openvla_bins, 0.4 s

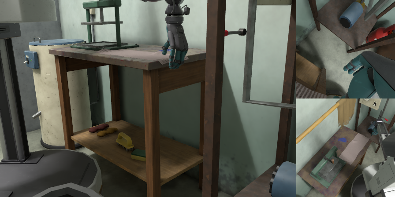R 88 -152 1103, -37 65 66, 53 73 -43, 64, tips 15 7 122, 21 86 123, 4 87 123, -13 87 119, -28 90 104. Camera 978, -3 -96 -28

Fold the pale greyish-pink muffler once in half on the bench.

161 120 189 180 109 168 152 128 135 127 127 126 128 128 126 128 128 128 128 128 128 128
